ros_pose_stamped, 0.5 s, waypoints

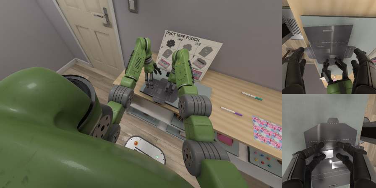R 566 45 48, -18 -8 -98, -98 -8 18, 31, tips 18 -19 146, 18 27 147, -18 28 147, -18 -17 147. L 541 174 105, 0 -40 -92, 100 0 0, 126, tips 19 74 146, 18 -74 146, -18 -74 147, -18 74 147. Base. Camera 94 35 649, 46 26 -85, 49 -87 0
right_pose: {position: {x: 0.5664, y: 0.0452, z: 0.0479}, orientation: {x: 0.735, y: -0.671, z: -0.038, w: 0.091}}
right_gripper: {position: 0.0305}
right_thumb: {thumb_x: 0.0185, thumb_y: -0.0192, thumb_z: 0.1464}
right_index: {index_x: 0.0184, index_y: 0.0273, index_z: 0.1467}
right_middle: {middle_x: -0.0184, middle_y: 0.0280, middle_z: 0.1469}
right_ring: {ring_x: -0.0184, ring_y: -0.0175, ring_z: 0.1467}
left_pose: {position: {x: 0.5414, y: 0.1740, z: 0.1055}, orientation: {x: 0.690, y: 0.694, z: -0.146, w: 0.145}}
left_gripper: {position: 0.1261}
left_thumb: {thumb_x: 0.0186, thumb_y: 0.0743, thumb_z: 0.1464}
left_index: {index_x: 0.0184, index_y: -0.0737, index_z: 0.1464}
left_middle: {middle_x: -0.0184, middle_y: -0.0742, middle_z: 0.1469}
left_ring: {ring_x: -0.0184, ring_y: 0.0738, ring_z: 0.1471}
base: {forward: 0.0000, left: 0.0000, turn_left: 0.000}

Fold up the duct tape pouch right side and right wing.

right_pose: {position: {x: 0.5577, y: 0.0432, z: 0.0645}, orientation: {x: 0.735, y: -0.678, z: 0.002, w: 0.000}}
right_gripper: {position: 0.0891}
right_thumb: {thumb_x: 0.0185, thumb_y: -0.0550, thumb_z: 0.1465}
right_index: {index_x: 0.0184, index_y: 0.0550, index_z: 0.1468}
right_middle: {middle_x: -0.0184, middle_y: 0.0549, middle_z: 0.1470}
right_ring: {ring_x: -0.0184, ring_y: -0.0549, ring_z: 0.1469}
left_pose: {position: {x: 0.5412, y: 0.1741, z: 0.1059}, orientation: {x: 0.690, y: 0.694, z: -0.146, w: 0.145}}
left_index: {index_x: 0.0184, index_y: -0.0728, index_z: 0.1472}
left_middle: {middle_x: -0.0184, middle_y: -0.0741, middle_z: 0.1470}
left_ring: {ring_x: -0.0184, ring_y: 0.0731, ring_z: 0.1471}
base: {forward: 0.0000, left: 0.0003, turn_left: 0.000}
